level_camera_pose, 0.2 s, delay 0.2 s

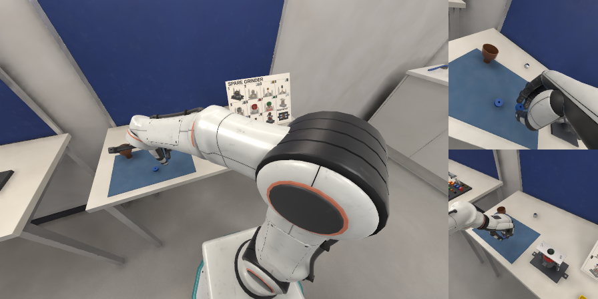R -270 522 448, 1 100 0, -27 0 96, 13, tips 21 50 175, 34 88 178, 8 82 177, -14 61 79, -31 60 72. Camera 592, 0 72 70, 100 0 0
R432630362501600500473500596013t500500500i500500500m500500500r500500500l500500500

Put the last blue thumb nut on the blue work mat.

R432640362500600500475500597000t501522492i497486495m500491496r499500500l501500500
